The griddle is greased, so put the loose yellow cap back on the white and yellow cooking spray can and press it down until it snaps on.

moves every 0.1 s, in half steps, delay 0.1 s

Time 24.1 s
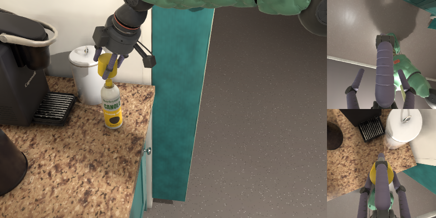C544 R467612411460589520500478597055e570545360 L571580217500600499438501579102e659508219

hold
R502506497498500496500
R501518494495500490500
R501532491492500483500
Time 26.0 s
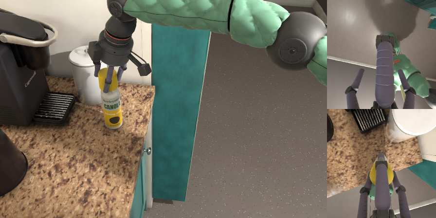C544 R466623409472595514497485599055e562562362 L571579217500600499438501579102e659508219

hold
hold
R507502497
R507506497
R507510497
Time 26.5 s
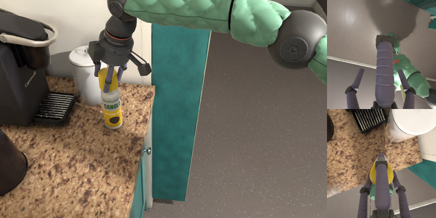C544 R466623409472595514497485599055e562561362 L571579217500600499438501579102e659508219

R507510497
R506510499
R506510499
R506510499
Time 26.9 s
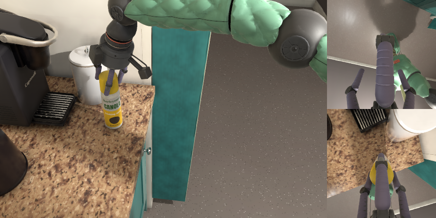C544 R467625409472595514497485599055e562561362 L571579217500600499438501579102e659508219

R506512499
R506518499
R506522499
R506524499
